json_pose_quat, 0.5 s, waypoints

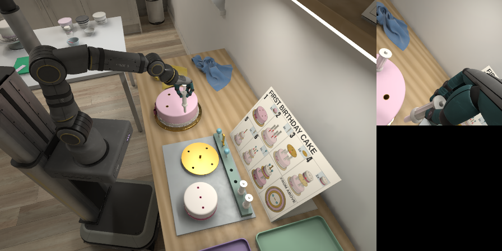R 432 232 229, 0 -1 -100, 87 49 0, 10, tips 12 24 104, 17 47 106, 3 47 105. Base. Camera 560 -465 882, -11 63 -77, 99 12 -4
{"arm": {"position": [0.432, 0.232, 0.229], "rotation": [0.003, 0.507, 0.862, -0.002], "gripper": 0.010, "thumb": [0.012, 0.024, 0.104], "index": [0.017, 0.047, 0.106], "middle": [0.003, 0.047, 0.105]}, "base": [0.000, 0.000, 0.000]}

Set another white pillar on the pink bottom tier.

{"arm": {"position": [0.325, 0.370, 0.206], "rotation": [0.002, 0.434, 0.901, -0.002], "gripper": 0.000, "thumb": [0.013, 0.035, 0.101], "index": [0.017, 0.038, 0.103], "middle": [0.003, 0.044, 0.104]}}
